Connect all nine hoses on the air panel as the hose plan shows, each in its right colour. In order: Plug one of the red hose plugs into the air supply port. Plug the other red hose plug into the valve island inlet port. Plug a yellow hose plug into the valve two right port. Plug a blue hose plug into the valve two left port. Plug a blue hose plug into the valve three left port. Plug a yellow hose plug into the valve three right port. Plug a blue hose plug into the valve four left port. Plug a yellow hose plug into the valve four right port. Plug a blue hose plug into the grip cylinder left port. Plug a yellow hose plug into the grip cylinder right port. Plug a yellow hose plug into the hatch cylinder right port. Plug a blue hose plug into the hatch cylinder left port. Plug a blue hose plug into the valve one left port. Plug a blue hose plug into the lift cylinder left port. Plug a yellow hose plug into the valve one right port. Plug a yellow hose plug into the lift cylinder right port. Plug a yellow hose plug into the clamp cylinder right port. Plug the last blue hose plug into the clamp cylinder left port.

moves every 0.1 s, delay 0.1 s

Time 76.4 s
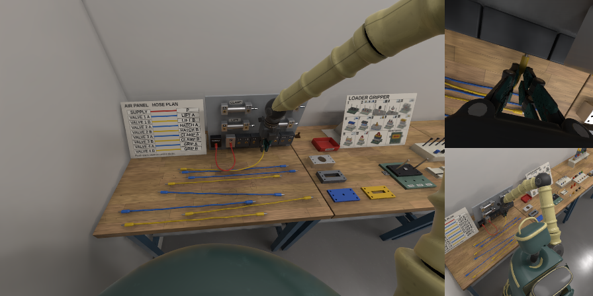C544 R554633391499599510600500507012e590488312 E506543

R499500508
R499500508
R499500507
hold
hold
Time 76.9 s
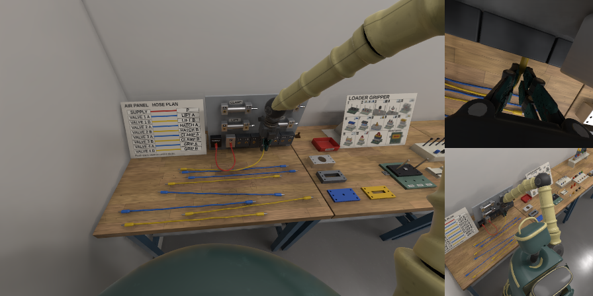C544 R554633392499600510600500507012e590488312 E506543

hold
R499500502
R500500500
R500500498
R500500497
hold
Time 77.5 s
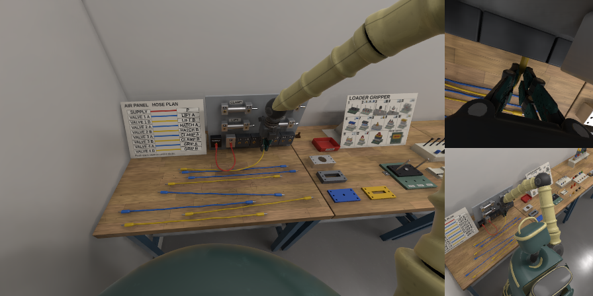C544 R555633391499599511600500507012e590487311 E506543

R499500497
hold
hold
R500500498499500500515
R500500500499500500512
hold
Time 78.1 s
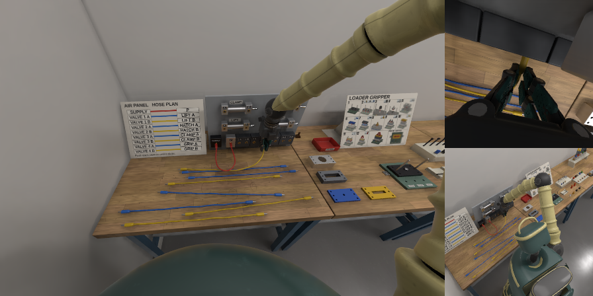C544 R555633391499599511600500507012e589487311 E506543

hold
hold
hold
R499500500
hold
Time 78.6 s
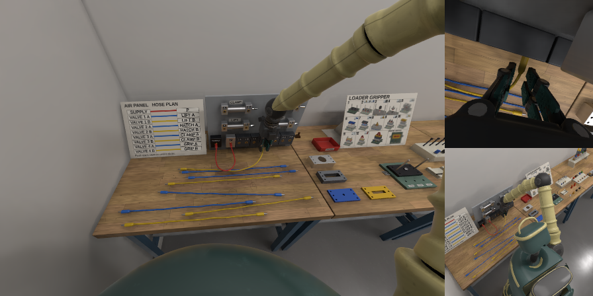C544 R555634391499599511600500507024e590488311 E506543

R499498499e504500499
R500496499
R501491497
R500486495
R499480493
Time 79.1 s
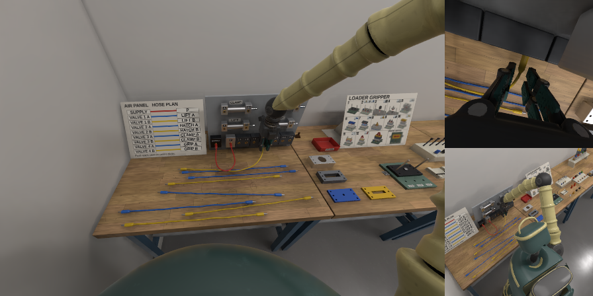C544 R554633391499599510600500507024e591487310 E506543

R500479491
R500486494
hold
hold
hold
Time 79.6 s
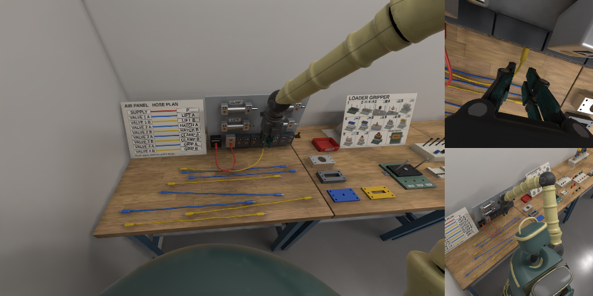C544 R554624388499599511600500507024e592482304 E506543

R502499498500503500500
R505500496500507500500
R506500495500511500500
R507501494499513500500
R509501493498515500500
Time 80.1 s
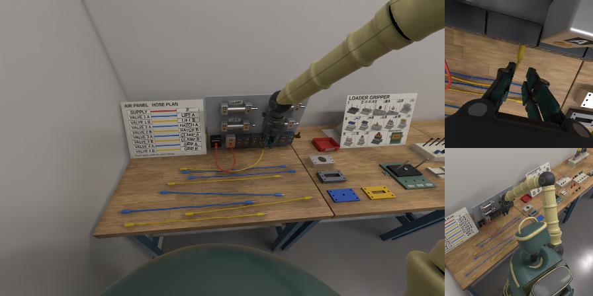C544 R556624386500599511600500497024e590481303 E506543

R509501492499516500500e494496496
R508501492499516500500
R508502493499516501500
R508502494499517501500
R508503493498517500500
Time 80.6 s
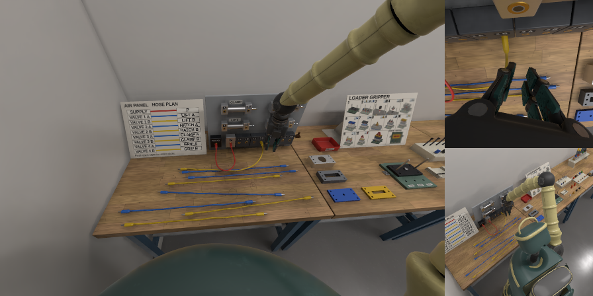C544 R561625383502600508595501468024e586478302 E506543

R507503493498516500500
R507503494499516500500
R507503494499516500500
R507504494499516500500
R506504495500516500500
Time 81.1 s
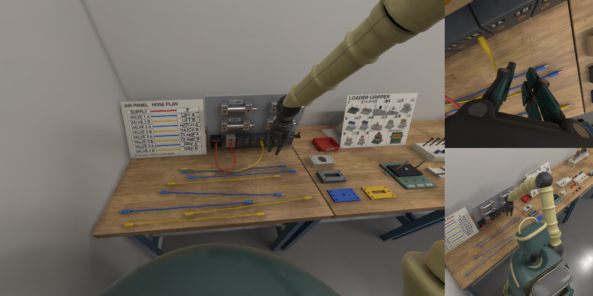C544 R565627379503600505580500440024e580476301 E506543

R506504495500517499500
R506504495500517499500
R506505495500516500500
R506506495500516500500
R506506495500516500500
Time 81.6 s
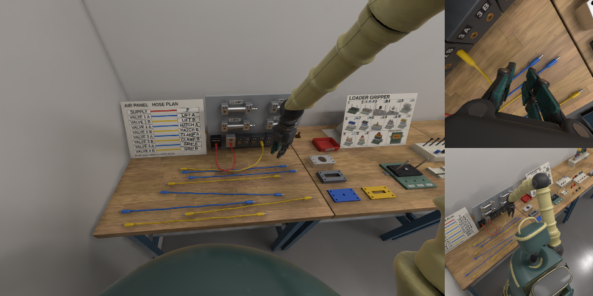C544 R569629376505600503557500418024e573475302 E506543

R505506495500516500500e492501503
R505507495500517500500
R506508495500517500500
R505508496500516500500
R503507497500514500500
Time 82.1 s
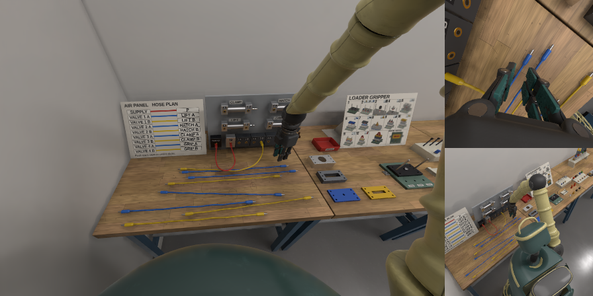C544 R572633374505600502529500404024e567476305 E506543

R503506497500513499500
R502505498500510499500
R501503499500506500500
R501501499500503500500
hold
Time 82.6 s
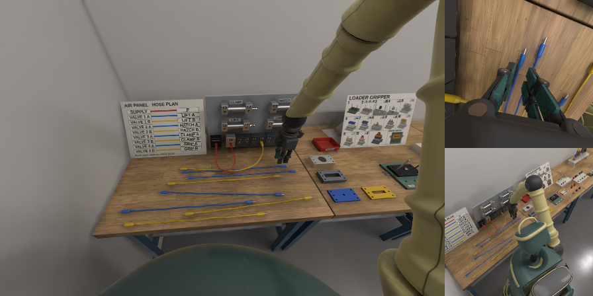C544 R574636372506600500508500400024e563478307 E506543

hold
hold
R500503500
R500507500500501500500
R500512500
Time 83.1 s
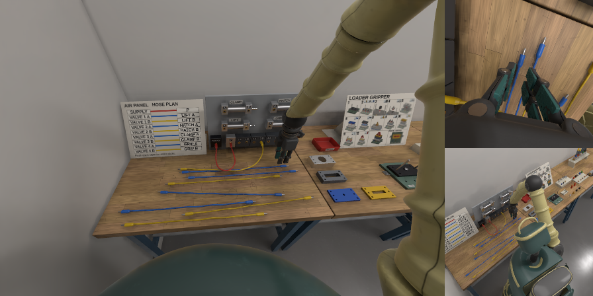C544 R574637372506600500507500400024e562478307 E506543

R500514499500502500500
R500515499
R501514500500501500500
R500511500e505507507
R500506500
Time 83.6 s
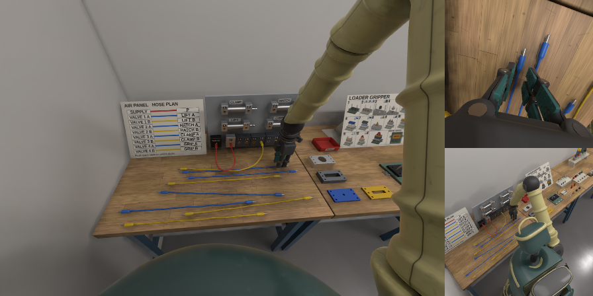C544 R574644372506600500504500400024e562482313 E506543

R500502499
hold
hold
hold
R500500500
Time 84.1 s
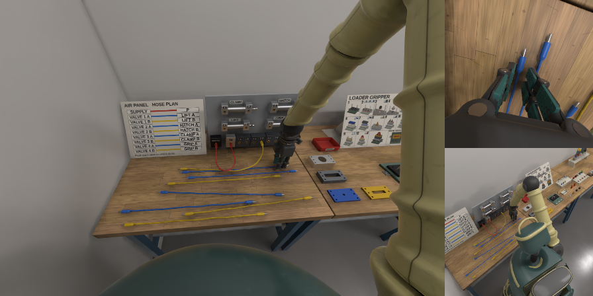C544 R574646372506600500504500400024e563483313 E506543

R500502500
R500503500
R500504500
R500504500
R500504500
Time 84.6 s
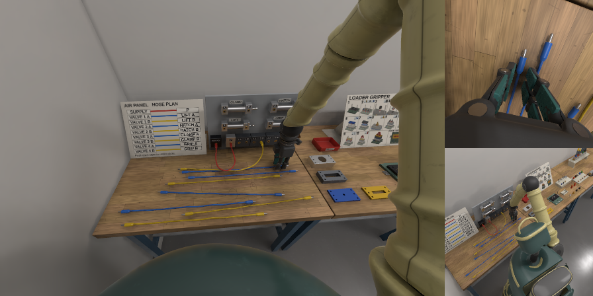C544 R574648372506600500504500400024e563484314 E506543

R499503500
R499502500
R500502499
R500502500
R500501500
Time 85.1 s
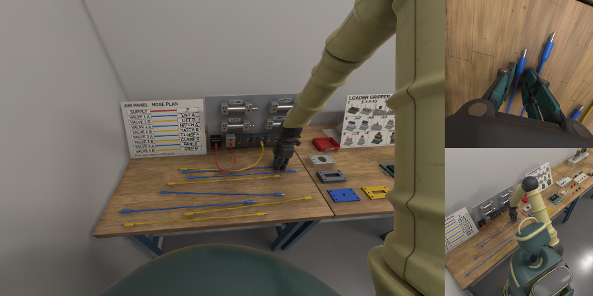C544 R574649372506600500504500400024e563485316 E506543

hold
hold
R500500500
R500500500500500500492
R499500501
R498500502500500500479
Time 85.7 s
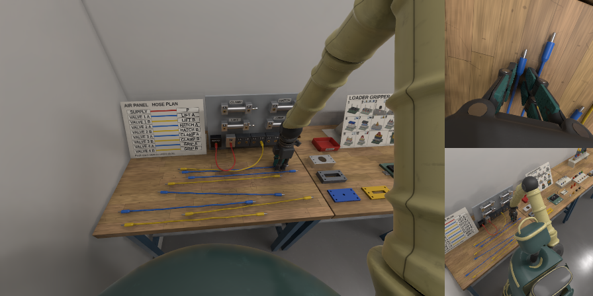C544 R574649372506600500504500400014e563486316 E506543

hold
hold
hold
hold
hold
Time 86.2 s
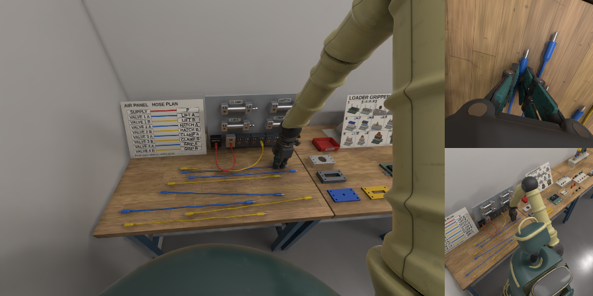C544 R574649372506600500504500400012e563486316 E506543

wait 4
R494497500
R487493499
R479491497500499499500
R473491496500497498500
R471492495500495498500
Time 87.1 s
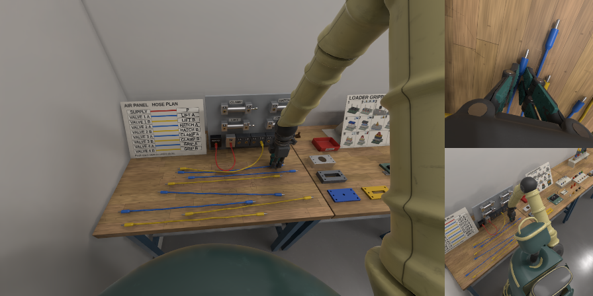C544 R567647372507600500505500400012e558484314 E506543

R473492496500494498500
R479491498500489499500
R486488500500485500500
R491486502500483501500
R494484502500482500500
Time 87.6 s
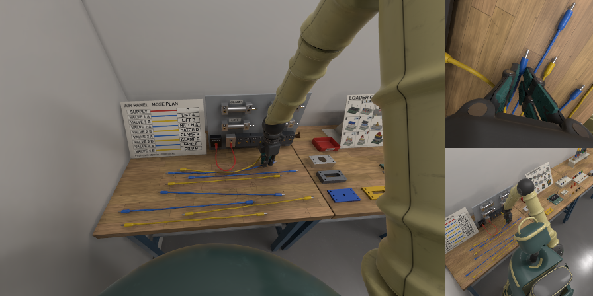C544 R556641371509600502525500403012e548480310 E506543

R494484502500482500500
R494483502500482500500e517490489
R495485502500483500500
R496487502500483501500
R495489502500482500500
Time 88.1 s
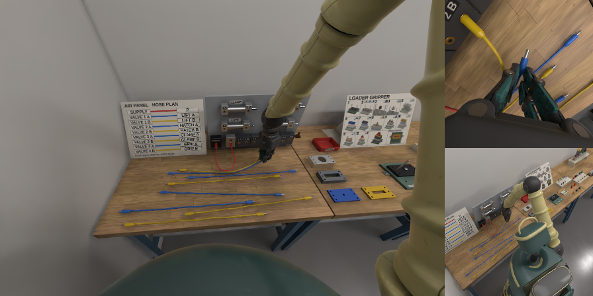C544 R552633372508600505556500417012e555475304 E506543

R495492502500482500500
R494495502500483500500
R495496503500483500500
R494496502500482500500
R494496502500482500500
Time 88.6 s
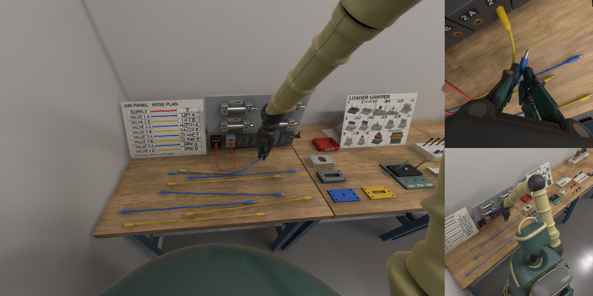C544 R550629373506600508580500440012e563474302 E506543

R495497503500483500500e520503501
R495498503500483500500
R495499503500482501500
R494498503500482501500
R495499504500483500500
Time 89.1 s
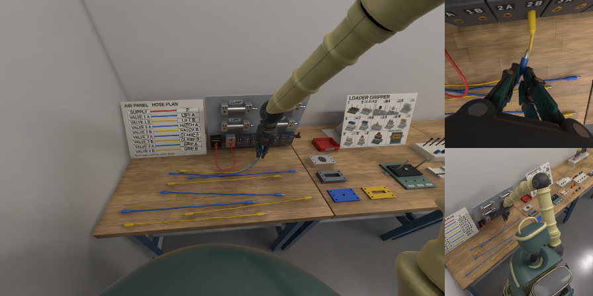C544 R547628375502600509596500471012e573475302 E506543

R496501505500483500500
R496507508501482500500
R497512511501483500500
R497511514501488500500
R497508516501493500500
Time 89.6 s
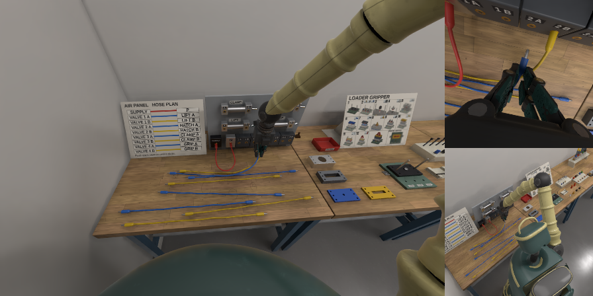C544 R545632379500599510600500502012e581480306 E506543

R498505514501496500500
R499503512e504508508
R499501507
hold
R499499500
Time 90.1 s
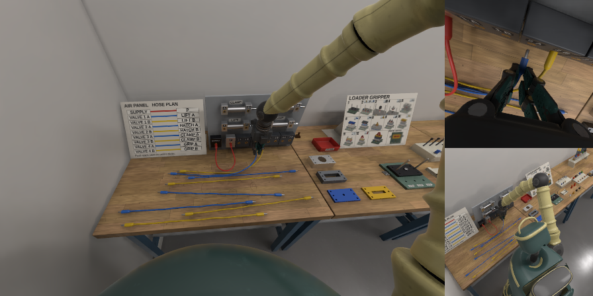C544 R544634385499599511600500507012e583485311 E506543

hold
hold
hold
hold
hold
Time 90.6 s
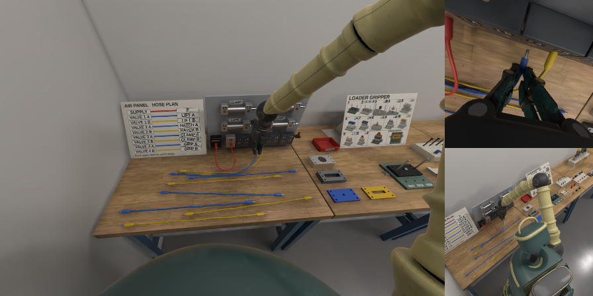C544 R544634385499599511600500507012e583485311 E506543

R501500501
R503500503
R503500504
R501499503
R499499502
R499499502
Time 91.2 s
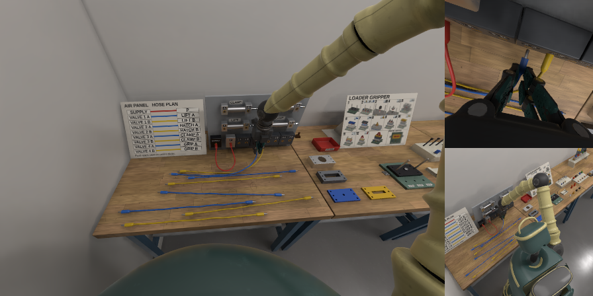C544 R545634387499599511600500507012e584486311 E506543

R499500502
R500500503
hold
R499500502
R499500503
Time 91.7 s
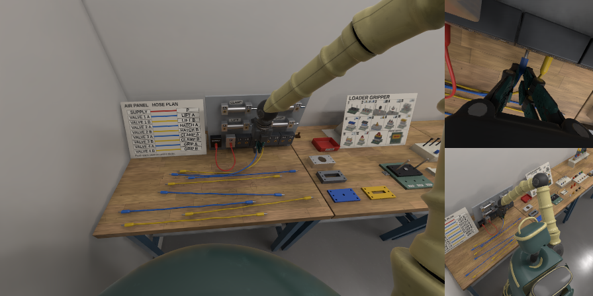C544 R545634388499599511600500507012e584486312 E506543

R500500503
R500500503
hold
hold
hold
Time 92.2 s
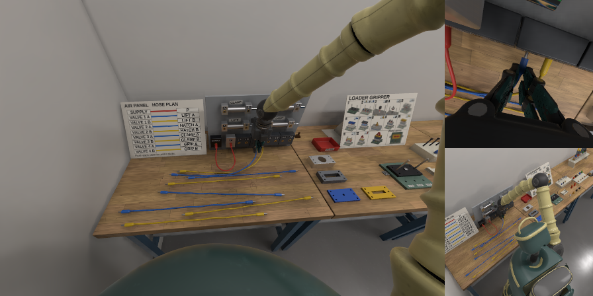C544 R545633389499599511600500507012e584486312 E506543

hold
R500501502
R500501503
R500500504
R500500504
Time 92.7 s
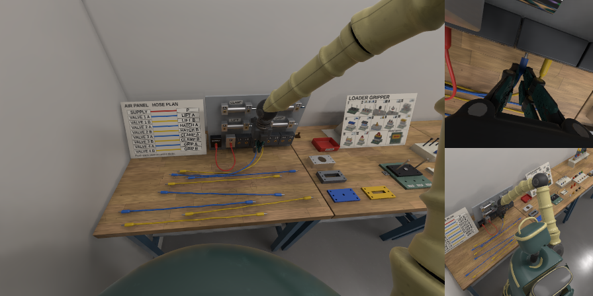C544 R545633389499599511600500507012e584487313 E506543

R500501504
R500501503
R500501504
R500501505
R500501505
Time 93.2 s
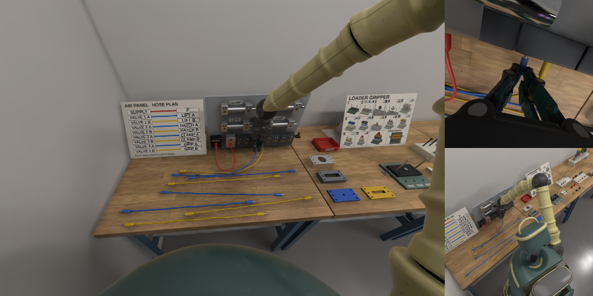C544 R545633390499599511600500507012e584487313 E506543

R500501506
R500501506
R500501507
R500501507
R500501507
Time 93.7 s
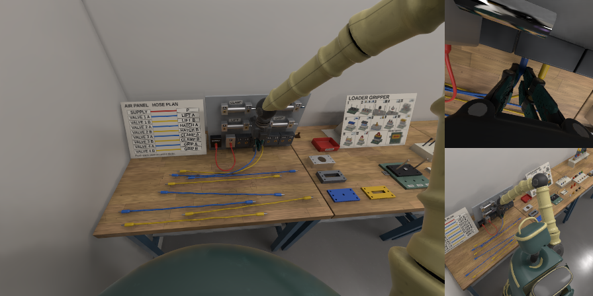C544 R545633391499599510600500508012e584488314 E506543

hold
hold
hold
hold
hold
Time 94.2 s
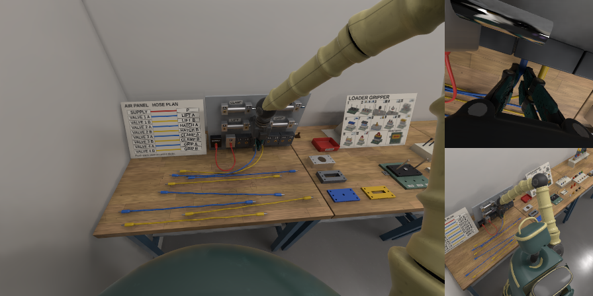C544 R545633392499599510600500508012e584488314 E506543

R500501502
R500501499
R501501497
R501501496
hold
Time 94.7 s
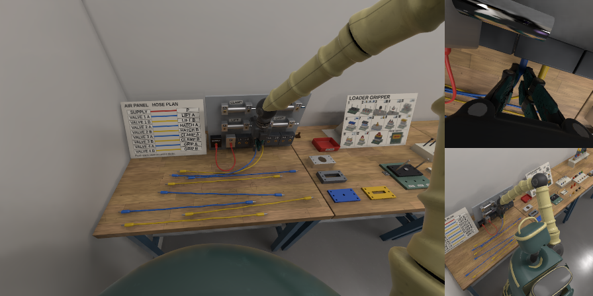C544 R545633391499599512600500507012e584487313 E506543

hold
hold
R500501498499501500515
R500501500499501500512
hold
hold
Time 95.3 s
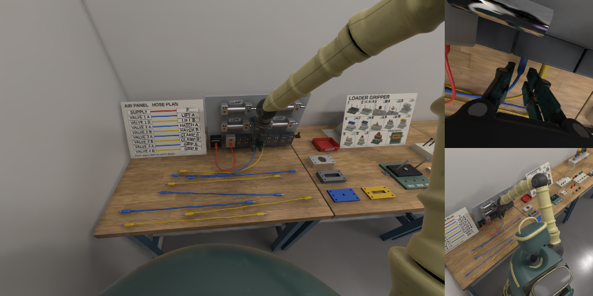C544 R545634391499599511600500507023e584487313 E506543

hold
hold
R500498500
R500496499
R500491497
R500486495
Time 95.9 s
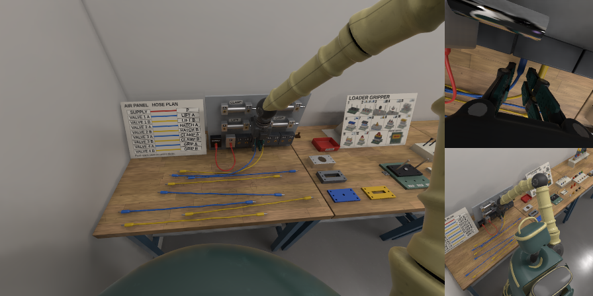C544 R545633391499599511600500507024e584487313 E506543

R500481492e506490486
R500479491
R500486494
R500495498
hold
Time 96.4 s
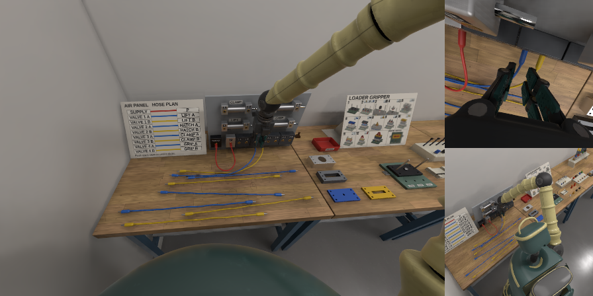C544 R545624388499599511600500507024e586482307 E506543

hold
R503499498500503500500
R506499496500507500500
R509500494499510500500
R511501493499513500500
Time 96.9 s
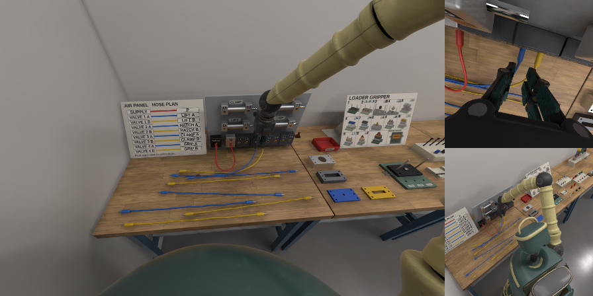C544 R546624387499599511600501502024e586481305 E506543

R513501491499515500500
R513501490499516500500e495494494
R513500491499517500500
R514501491499517500500
R513502491498516500500
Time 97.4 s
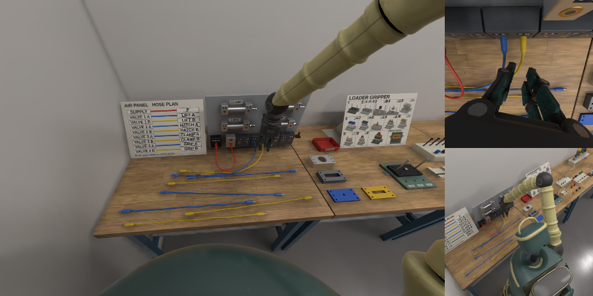C544 R553624382502600509596501473024e582478302 E506543

R513502491498516500500
R514502491499516500500
R514501491499516500500
R514501491499517500500
R513503491499517500500
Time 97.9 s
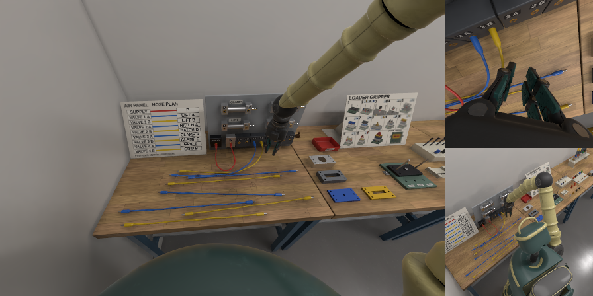C544 R561625377503600506584500445024e579475300 E506543

R513504491499516500500e497498498
R513503492500516500500
R514504491500516500500
R513505491500516500500
R513506491500517500500
